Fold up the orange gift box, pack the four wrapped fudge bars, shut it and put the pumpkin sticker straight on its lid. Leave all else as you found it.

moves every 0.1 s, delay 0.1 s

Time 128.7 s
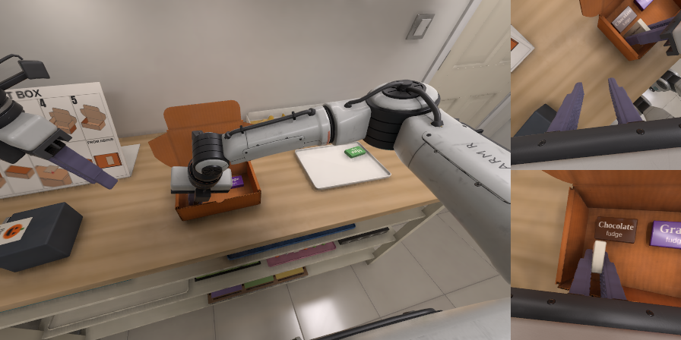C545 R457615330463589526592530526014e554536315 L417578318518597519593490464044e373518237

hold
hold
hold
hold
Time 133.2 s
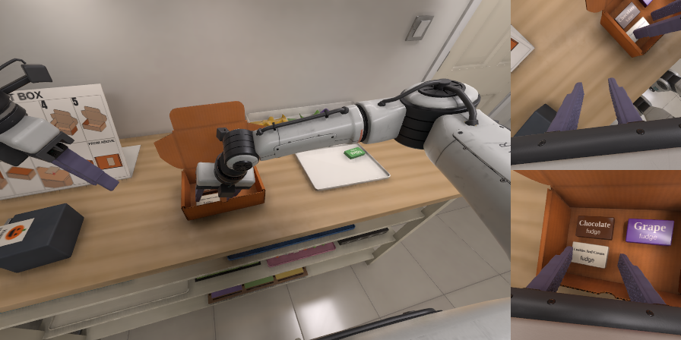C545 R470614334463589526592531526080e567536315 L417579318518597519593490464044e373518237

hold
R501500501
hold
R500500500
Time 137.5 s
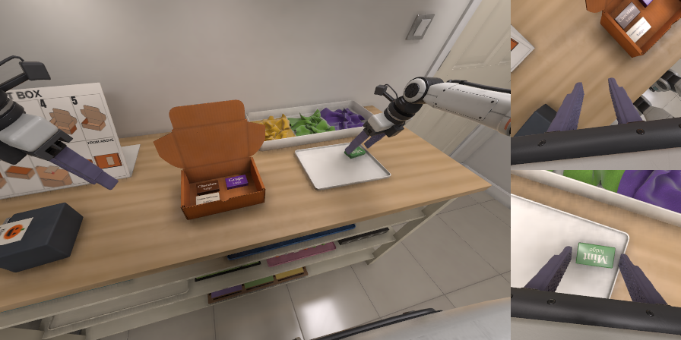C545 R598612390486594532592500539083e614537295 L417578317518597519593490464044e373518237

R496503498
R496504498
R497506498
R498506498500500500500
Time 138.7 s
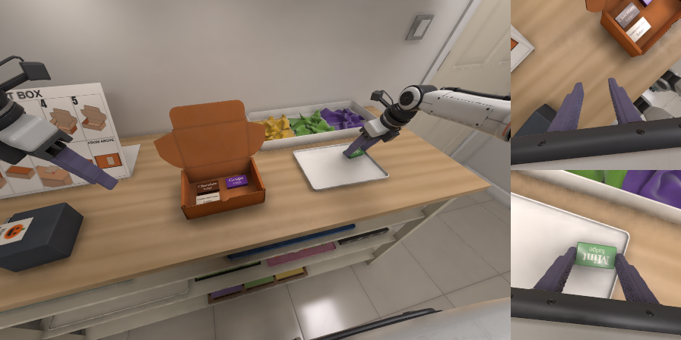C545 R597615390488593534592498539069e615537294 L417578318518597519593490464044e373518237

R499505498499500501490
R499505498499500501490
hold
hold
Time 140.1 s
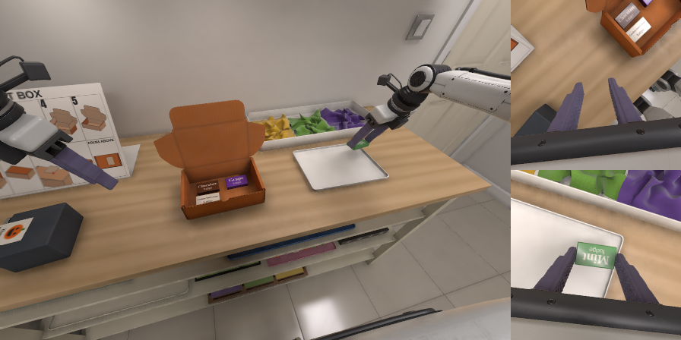C545 R596604389487594532592500539069e616533293 L417578318518597519593490464044e373518237

R451484470500502500500
R442483466501502500500e509488489
R443486468500502500500
R443490470499502501500
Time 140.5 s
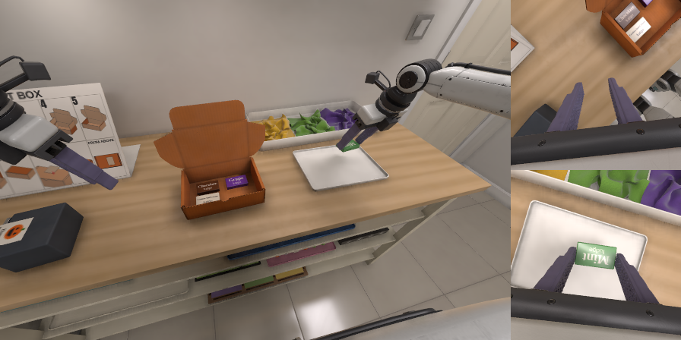C545 R580599379488593534593499536069e620530289 L417578318518597519593490464044e373518237

R441492471499502501500
R443492472499502500500e486490513
R445492472499503500500e483488515
R446494473e479489517
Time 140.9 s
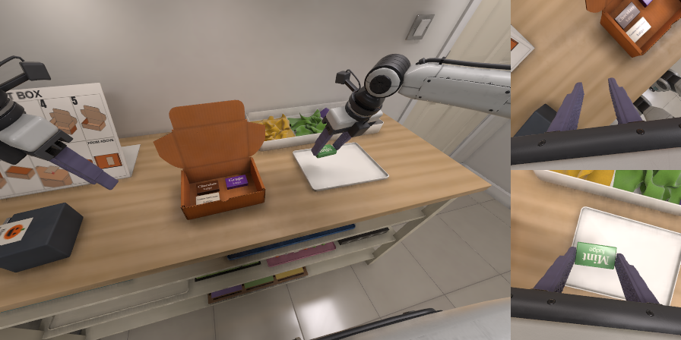C545 R554595366489594534594499533069e616526292 L417578318518597519593490464044e373518237

R446496475500502501500e475490519
R447498478500502501500e469491521
R447499480499502500500e464491522
R448500481e461492521
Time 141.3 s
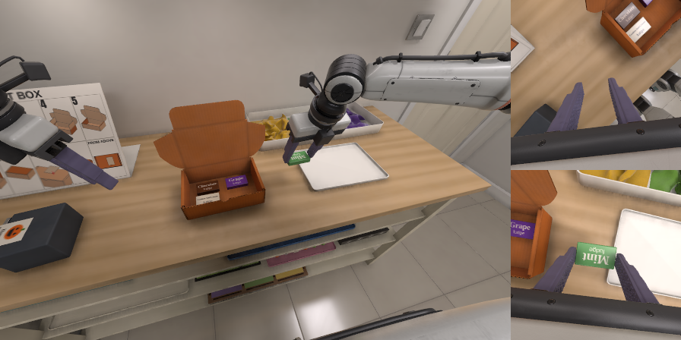C545 R530593355490594534596499529069e604521301 L417578318518597519593490464044e373518237

R449501480e461494518
R450503481500500501500e459497516
R450506482e457498514
R450507484e455500512
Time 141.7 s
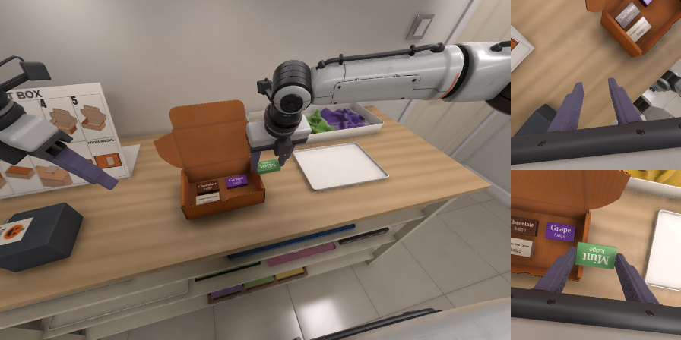C545 R507593346491594533596499528069e586518309 L417578318518597519593490464044e373518237

R454510486e457503509
R472526492e473511506
R492541497
R501541500500500501500
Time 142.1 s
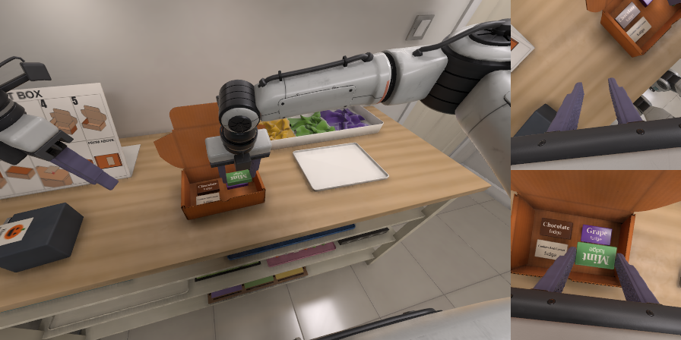C545 R489600340491594533596499528069e568520314 L417578318518597519593490464044e373518237

R501532499
R499522499
R500516499500500500514
R500508499500500500508
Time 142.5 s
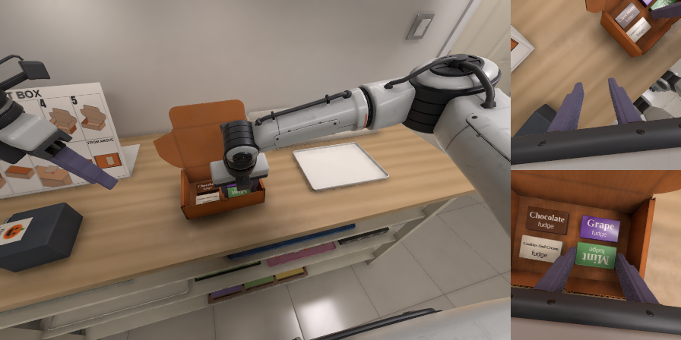C545 R489615340491594533596500528069e566528315 L417578318518597519593490464044e373518237

hold
hold
hold
hold
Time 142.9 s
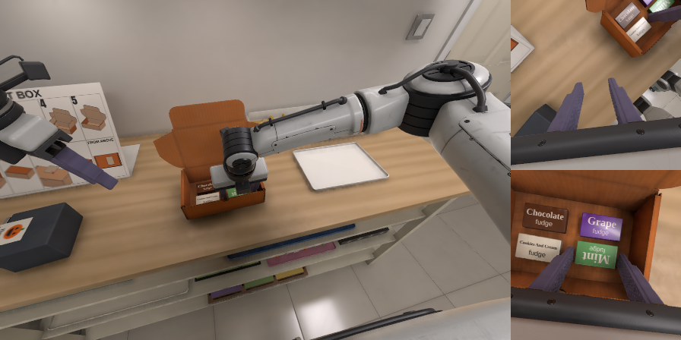C545 R489617339491594533596499528077e566530315 L417578317518597519593490464044e373518237

hold
R500500500
hold
hold
R500484499 L503499508503507498500
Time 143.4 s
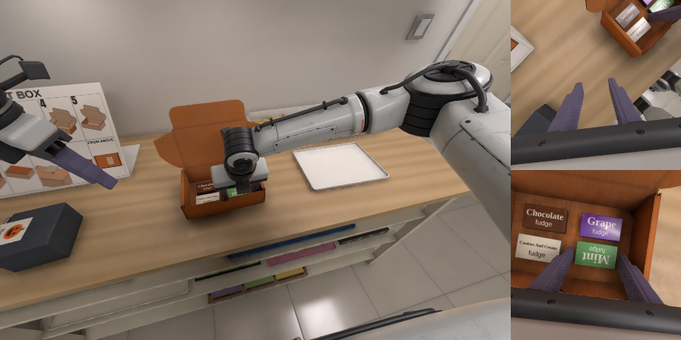C545 R489617339491594533596500528077e566530315 L417578318518597519593490464044e373518237

R499467499e503479497 L506499517505514496500
R499453501e503473496 L507498520506516496500
R503447503499498500467e511473494 L507498520506516496500
R519455508496485501500 L506498519506516496500
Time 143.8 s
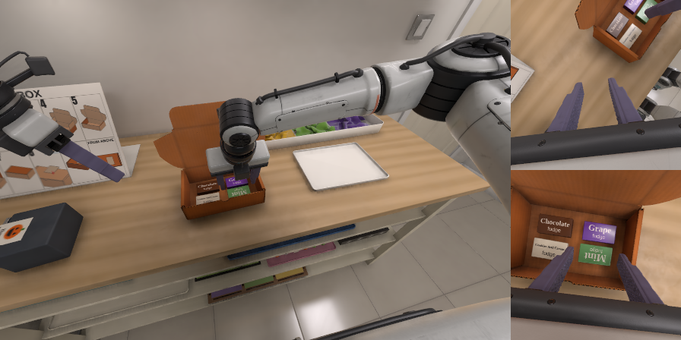C545 R489601339490594533596500528077e567523314 L420577325527594521583489445044e374519240

R536469514493471502500 L506499518505515496500
R540476519491466503500 L506498518505514496500
R535478520491465503500 L506499516506514497500
R529478522493463502500 L504499516506514496500
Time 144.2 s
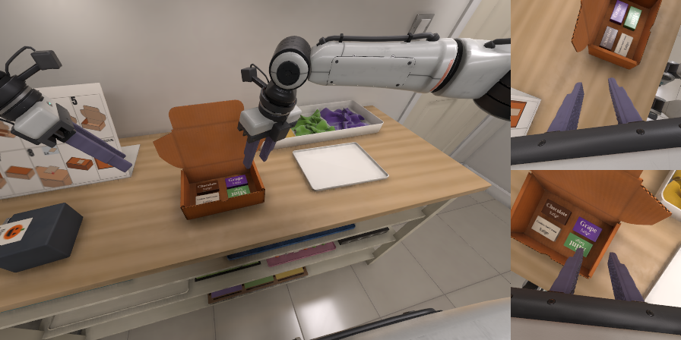C545 R503586346476596516576508564044e586520309 L422576333538590521567489427044e375522246

R525478528499460500500 L505498518506515496500
R520478534503459500500 L506499519506515496500
R513478537505459500500 L507499519506515496500
R503478534506462498500 L505499518505515497500e514504520
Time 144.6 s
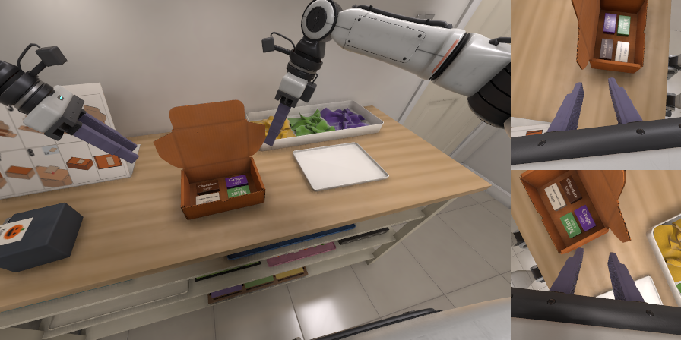C545 R513576360470595497525511596044e588523310 L425576341548586519548492412044e379525253

R492477524506469495500 L504499515504513497500e514502518
R483475517506474492500 L504499513504510497500
R482476513506478491500 L504498511504508498500
R488485507504487494500 L502499507503505499500
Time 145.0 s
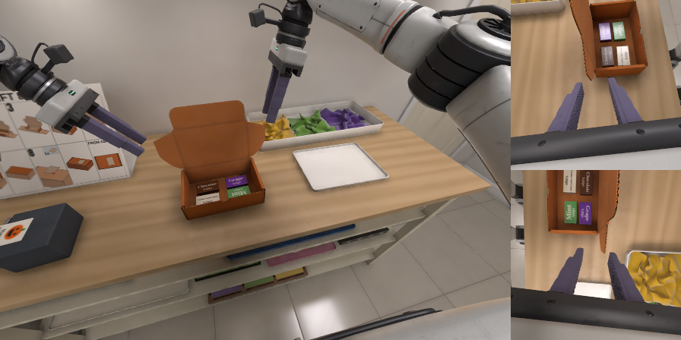C545 R508566369479597492480504598044e566519313 L427575348555582514530497405044e385527262

hold
L501500500500500500500
hold
R499502501501500500500 L500502500
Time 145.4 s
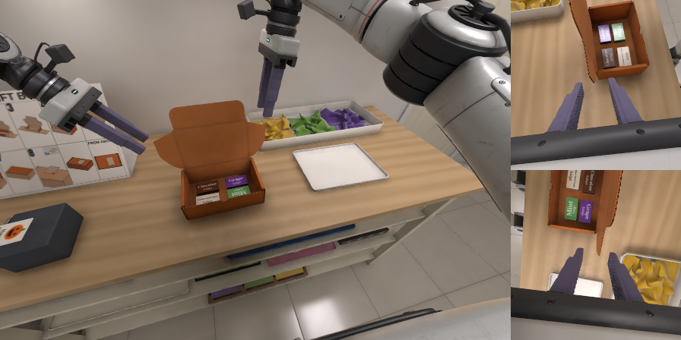C545 R507563371483598493473502596044e555516312 L428575349556582514527498404044e387528264

R497512500 L506509501
R496522499501500500500 L512517503
R495527499 L514521504501500501500
R495528499 L514521504
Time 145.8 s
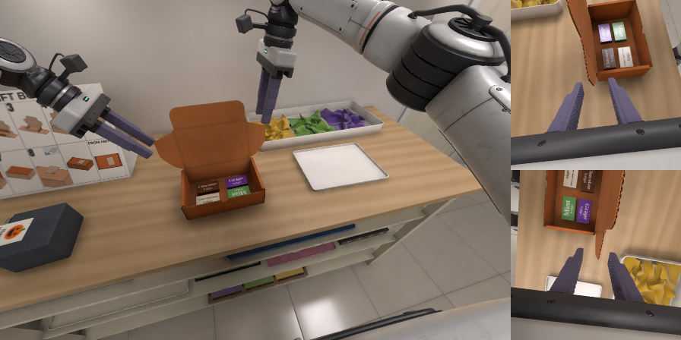C545 R505570370484598494472501596044e558519313 L431581349556582514527498404044e387530264

R495529498501499500500 L513520504501499500500
R496527499e508510501 L513518504
R498517499 L508511503e502502501
L503503501
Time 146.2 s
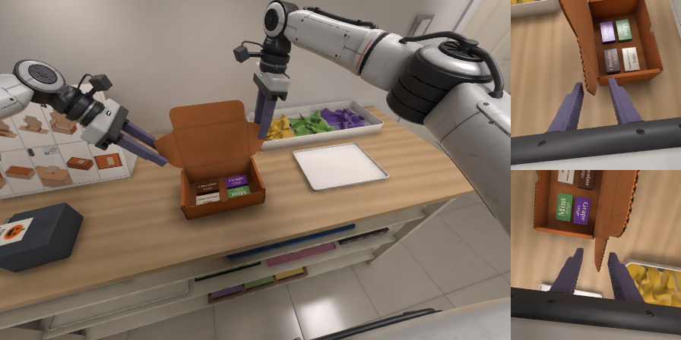C545 R503582370484599495472500596044e561524314 L437589351555582515528499404044e388533265

hold
R500499500500500500460 L500500500500500500460
R500500501500500500460 L500500500500500500460
R500500500500500500460 L500500500500500500460
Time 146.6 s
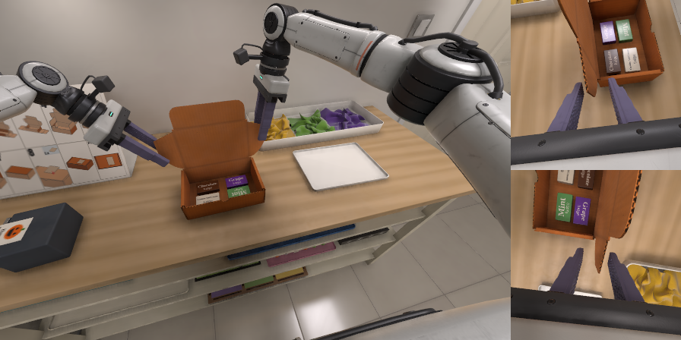C545 R503582370484599495472500596044e562525315 L437589351555582515528499404044e389533266

hold
R500499500500500500468 L500500500500500500468
hold
hold
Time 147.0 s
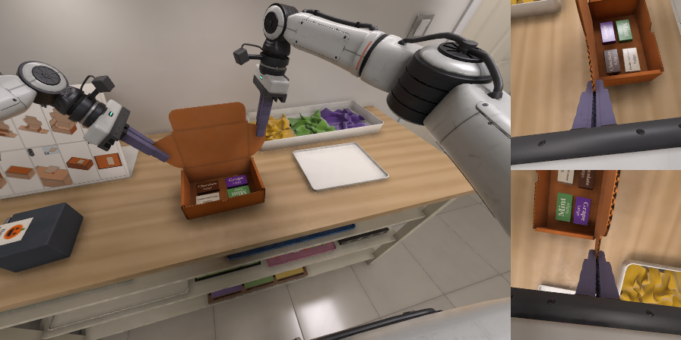C545 R503582370484599495472500596003e562525315 L437589351555582515528499404003e389533266

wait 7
R500499500
hold
hold
R501499497501512501500 L501500497500488500500
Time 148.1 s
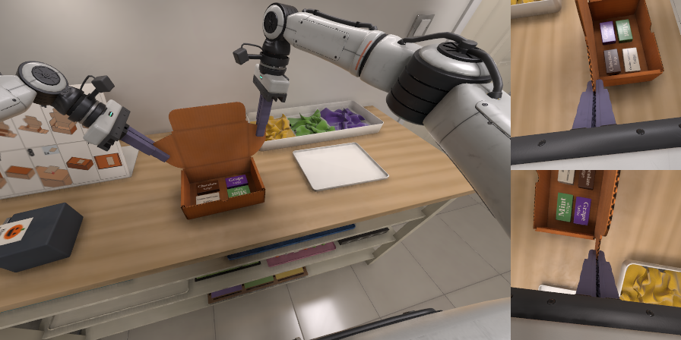C545 R503582370484599495472500596002e561524315 L437589351555582515528499404002e389533266

R501499494501524501500 L502500494500476501500
R499498491500529501500 L504499491500471501500e478483470
R498499490500532500500 L506500491499469500500e486475476
R497500490500533501500 L508501492499468500500e493476484
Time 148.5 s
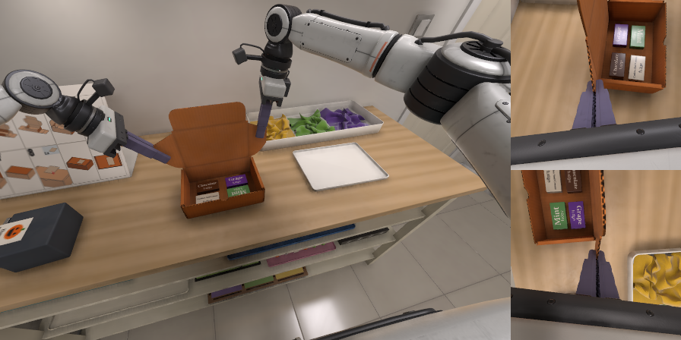C545 R504582367483598501501499600002e569524314 L438589349548582532555501417002e381529256

R497500491500531501500 L509500492499470500500e499479492
R495499492500528501500 L509501493500472500500e504478498
R495500492501528501500 L509502494500473500500e508485506
R495501492502529501500 L510502495500473500500e508499512
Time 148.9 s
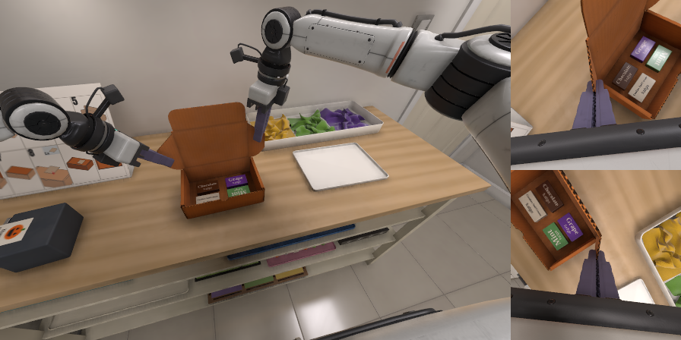C545 R503582363484598510547499588002e574522313 L441589346528581552587501451002e379519251

R494501492502530502500 L511502497501471500500e511513521
R494501492503530503500 L511503498502470500500e514521527
R493502491506532505500 L511504497506468499500e522517532
R493503490509534506500 L512505496510466499500
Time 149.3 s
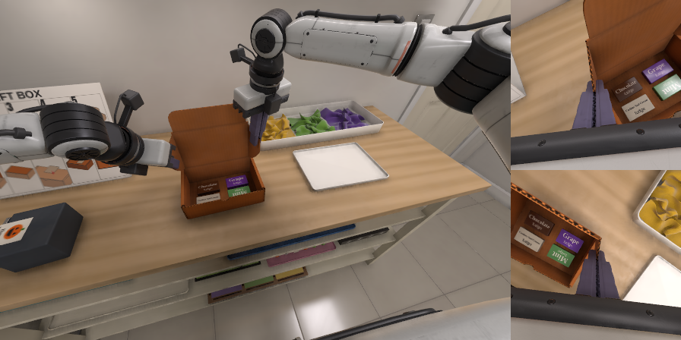C545 R501582359489597519581498558002e575519312 L445589344502579562600502495002e384522259

R497505488514526508500e511490495 L510506494514474501500
R501509487518513508500 L507509493518487503500
R503509487520503507500 L503510492519497505500
R504509489519499505500 L500510493517502506500
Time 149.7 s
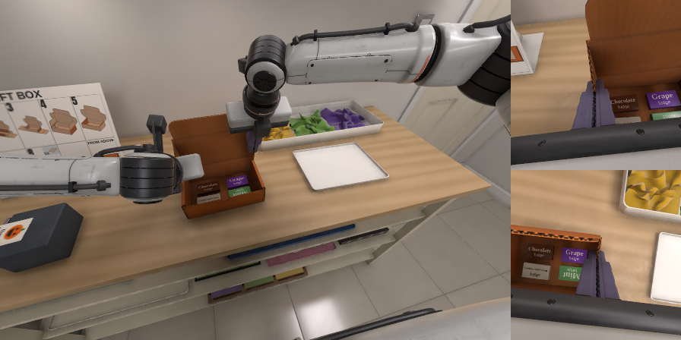C545 R499585354489590543597500524002e579516310 L449591341477563574595498531002e396529272

R503507493514497502500 L499509496513503506500e505513505
R502505496509496501516 L499507497508503505500
R501503498505497500500 L499504499504502503500
hold
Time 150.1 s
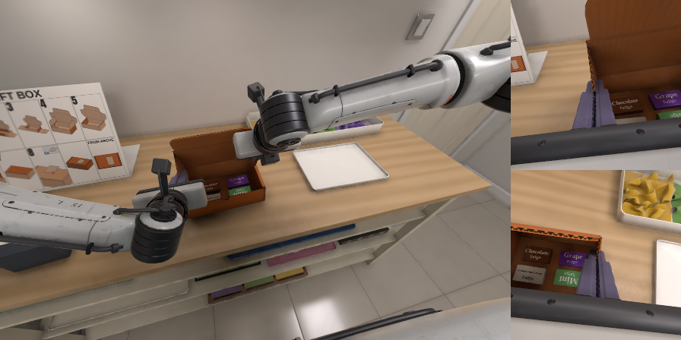C545 R501588350483577562596499528002e585518309 L449594339477543587597500526002e398534274

hold
hold
L499501500
hold
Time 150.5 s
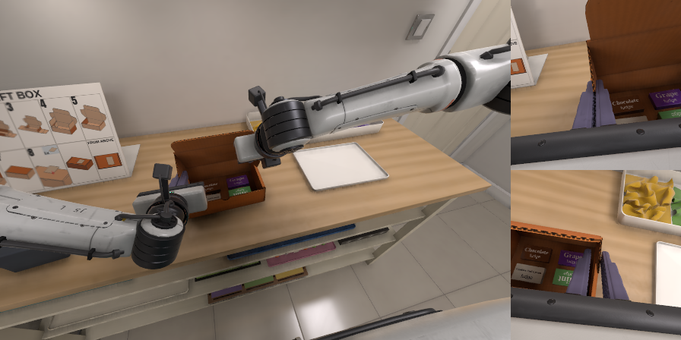C545 R501588350482576562596498529018e585518309 L449595339477542588597501525002e398535274

R503491492
R506478480500500500512
R513471479496493498500e524484486
R520470485492482496500e542486476
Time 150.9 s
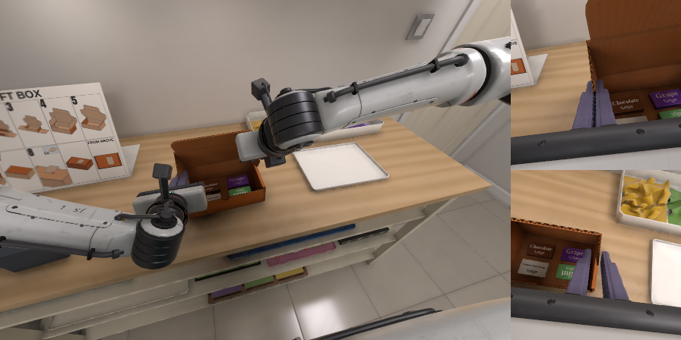C545 R503582345481577562595498531018e587516308 L449595339477542588597501525002e398535274

R521471493489474493500
R518471499489470489500
R508467507492468485518
R496463515495467481500
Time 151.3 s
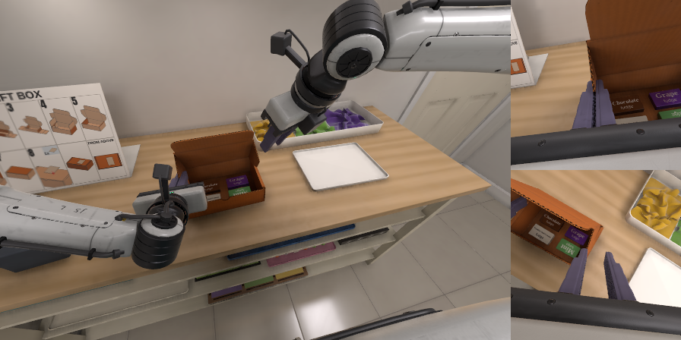C545 R511569343472587540575494566040e602511299 L449595339476542588597501526002e398535274

R487465520498466478500
R482474521499466477500
R475486519501467481500e445487513
R465497514503468488500e453495510
